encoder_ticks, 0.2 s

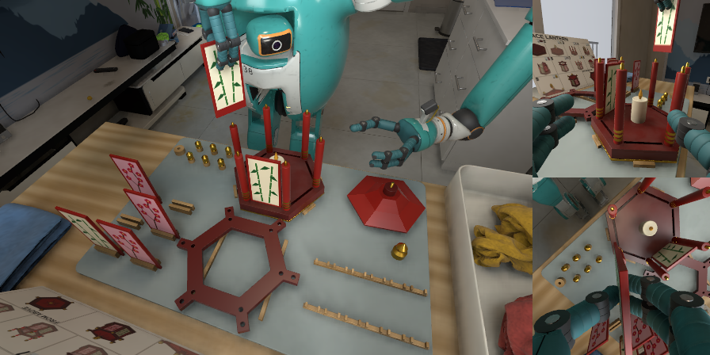R joints 115 43 -64 111 110 -95 43, 344 1 1112, 4 5 -100, 60 80 6, 0, tips 0 -8 145, 12 8 146, -12 8 146. L joints 86 97 -146 115 -132 -73 -89, 302 296 935, 50 -86 0, -86 -50 0, 89, tips 0 54 145, 12 -53 146, -12 -53 147. Torso joints 467. Base. Camera 796 265 1340, -62 -27 -74, -33 94 -7
3360,2537,1324,3309,3304,962,2536,0,0,-8,145,12,8,146,-12,8,146,3026,3154,382,3360,551,1223,1034,89,0,54,145,12,-53,146,-12,-53,147,467,0,0,2048

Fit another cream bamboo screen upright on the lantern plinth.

3367,2493,1333,3325,3310,974,2535,0,0,17,130,12,-12,136,-12,-12,136,3026,3154,382,3361,551,1224,1034,90,0,54,145,12,-53,146,-12,-53,147,467,0,0,2048
